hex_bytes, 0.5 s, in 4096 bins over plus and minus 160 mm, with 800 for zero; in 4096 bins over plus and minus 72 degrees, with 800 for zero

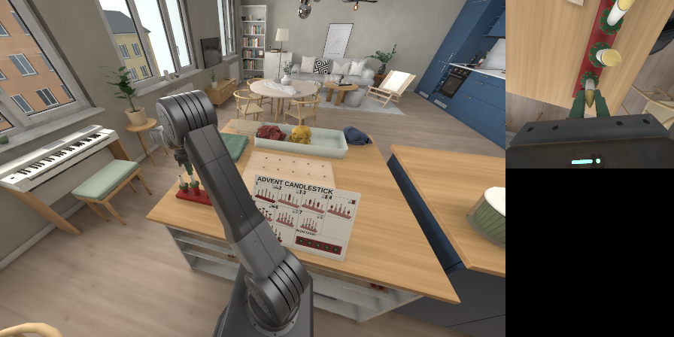R -310 550 633, 1 100 0, 15 0 -99, 18. Base. Head 15 40. Camera 755, 0 65 76, 100 0 0

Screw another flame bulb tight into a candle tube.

8048078048067FEE6ADBF800800800800800
